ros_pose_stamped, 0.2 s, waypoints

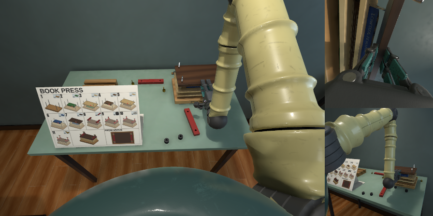R 671 -398 139, 98 -19 1, -1 0 100, 16. Head -14 52. Camera 124 -19 721, 60 -15 -78, -25 -97 0
pose: {position: {x: 0.6709, y: -0.3979, z: 0.1389}, orientation: {x: 0.543, y: 0.449, z: 0.452, w: 0.547}}
gripper: {position: 0.0158}
head: {pan: -0.251, tilt: 0.902}

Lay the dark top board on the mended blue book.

pose: {position: {x: 0.6700, y: -0.3980, z: 0.1323}, orientation: {x: 0.539, y: 0.446, z: 0.456, w: 0.550}}
gripper: {position: 0.0000}
